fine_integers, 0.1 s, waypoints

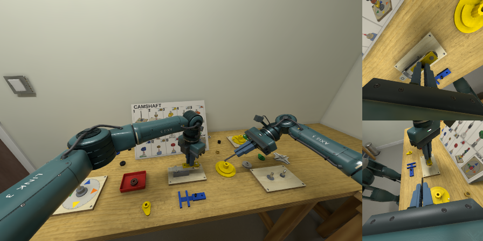R 500 -242 964, -12 81 -58, 99 14 -1, 4. L 512 -46 901, 0 0 -100, -74 -68 0, 9. Base. Camera 121 -1 1311, 89 -1 -46, -1 -100 0
49996,-24245,96429,-15123,-17327,-7760,438,51229,-4574,90067,-28746,12636,95,891,0,0,0

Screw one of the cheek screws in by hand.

49997,-24299,96416,-15123,-17326,-7761,45,51229,-4550,90057,-24910,19094,88,663,0,7,2
